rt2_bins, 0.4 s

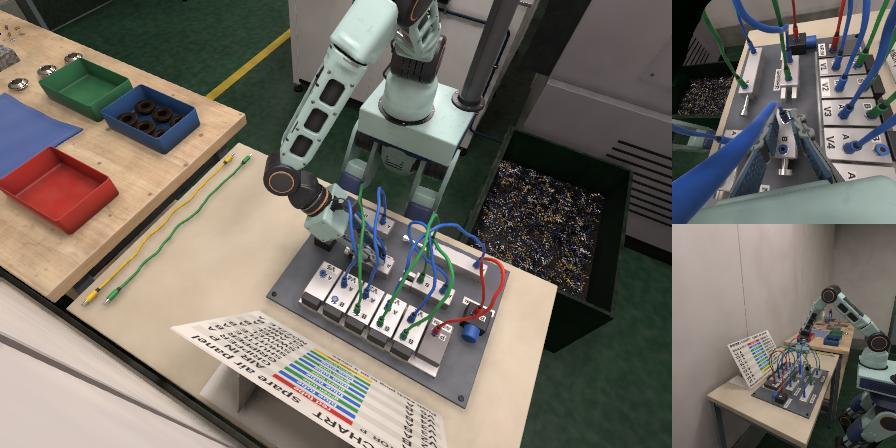R 432 114 933, -18 69 -70, 97 26 1, 22. Base. Camera 860 223 1651, -51 -25 -82, -49 87 4

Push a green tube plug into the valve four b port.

0 130 121 137 128 128 128 214 128 128 128
